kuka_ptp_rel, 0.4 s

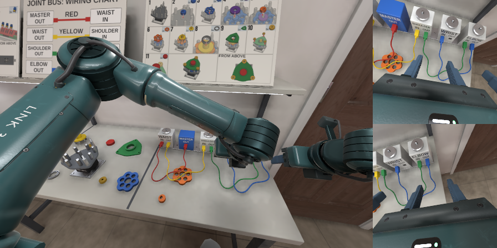R joints 126 70 -121 138 -115 68 72, 431 -253 131, 61 1 -79, 2 -100 0, 60. L joints 117 -1 -106 106 -104 78 110, 433 -77 134, 61 1 -79, 0 -100 0, 60. Torso joints 267. Base. Camera 118 14 437, 84 13 -53, 16 -99 0

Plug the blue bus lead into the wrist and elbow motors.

END
